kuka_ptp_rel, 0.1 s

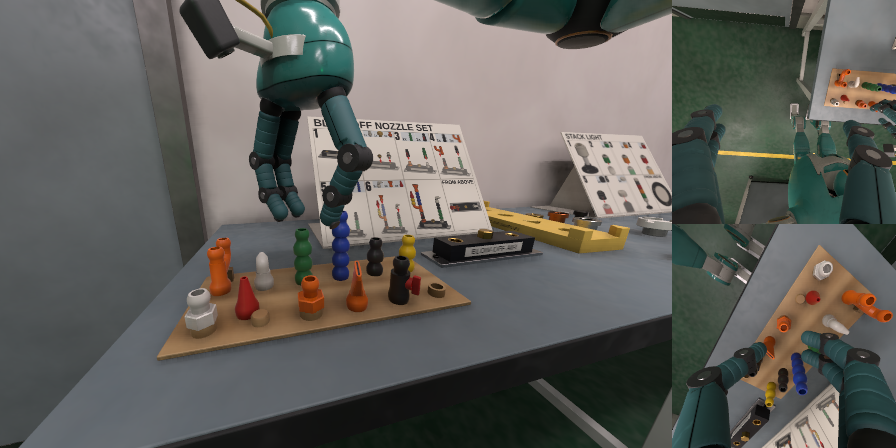R joints 112 52 -67 118 100 -94 56, 397 -56 122, 0 0 -100, 81 59 0, 37, tips 0 -28 145, 12 27 146, -12 27 146. L joints 143 77 -83 92 -60 110 -40, 464 245 338, 0 0 -100, 0 -100 0, 126, tips 0 75 145, 12 -74 147, -12 -74 147. Torso joints 404. Base. Head -16 15. Camera 188 -25 160, 93 -26 -26, -27 -96 0

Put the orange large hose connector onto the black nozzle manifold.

R: PTP_REL {A1 -0.80, A2 -0.24, A3 0.27, A4 0.14, A5 -0.69, A6 -0.13, A7 -7.78}
R: GRIP(37.7)
